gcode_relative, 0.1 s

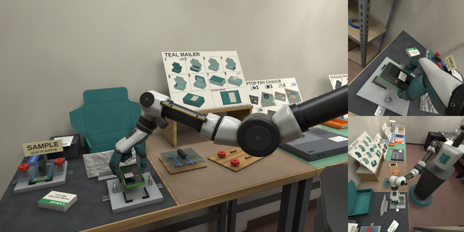R 656 -56 66, -4 3 -100, 64 77 0, 54, tips 15 11 124, 24 80 125, 7 80 125, -10 43 56, -22 42 51. Base. Camera 220 437 427, 47 -84 -27, -87 -48 -1

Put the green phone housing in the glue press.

G91 G1 X-0.1 Y0.2 Z-0.8 A0.0 B0.0 C0.0 S39.4
